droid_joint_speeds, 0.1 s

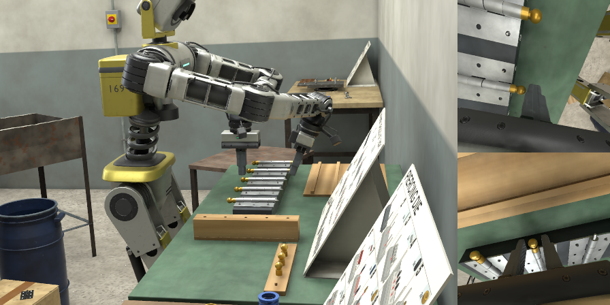R joints 72 -1 -88 60 93 -94 -118, 408 45 44, -38 1 -93, -3 -100 1, 28. L joints 70 25 -99 128 -115 87 13, 253 51 40, -1 0 -100, -100 3 1, 0. Torso joints 435. Base. Camera 541 -1776 511, -17 96 -22, 99 16 -5

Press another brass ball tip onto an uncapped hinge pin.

[0.00, 0.01, 0.00, 0.01, 0.00, 0.00, 0.00, 0.78, 0.00, 0.00, 0.00, 0.00, 0.00, 0.00, 0.00, 1.00, 0.000, 0.000, 0.000, 0.00]
